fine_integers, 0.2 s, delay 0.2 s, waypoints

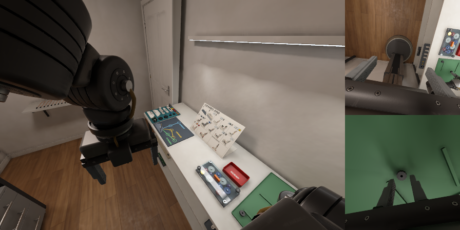R 88 -614 52, 0 1 -100, 21 98 1, 34. L 316 -2 537, 0 0 -100, 0 -100 0, 110. Base. Head -23 34. Camera 131 -35 799, 76 -32 -57, -39 -92 0
8807,-61438,5189,3282,31220,92,3357,31618,-157,53668,31413,36,-13,11000,0,0,0,-3986,6005

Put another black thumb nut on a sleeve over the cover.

8661,-61482,4867,3265,31265,88,3357,31626,-137,53651,31412,44,-11,11000,18,-3,0,-4076,6090
